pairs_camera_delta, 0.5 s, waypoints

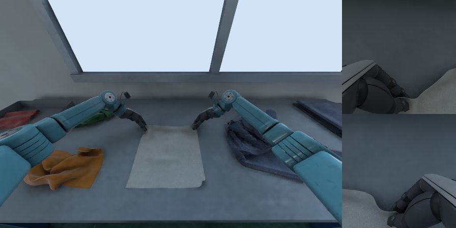R 121 70 594, -67 73 -10, -11 4 99, 0, tips 15 38 125, 22 51 126, 4 47 126. L -132 74 588, 67 73 -10, -10 -4 -99, 0, tips 14 -41 125, 21 -51 126, 5 -50 125. Base. Head 0 40. Camera 467, 0 -77 -64

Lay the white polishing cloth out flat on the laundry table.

R: position x=+1 y=+5 z=+3 rotation rx=-6.4 ry=+0.6 rz=-0.6 grip=+1 thumb thumb_x=+3 thumb_y=+32 thumb_z=-15 index index_x=-3 index_y=-21 index_z=-10 middle middle_x=+1 middle_y=-10 middle_z=-6 | L: position x=+1 y=+2 z=+7 rotation rx=-6.5 ry=-0.7 rz=+0.6 thumb thumb_x=+5 thumb_y=-31 thumb_z=-14 index index_x=-3 index_y=+22 index_z=-10 middle middle_x=+0 middle_y=+8 middle_z=-5 | base forward=+0 left=+0 turn_left=+0.0
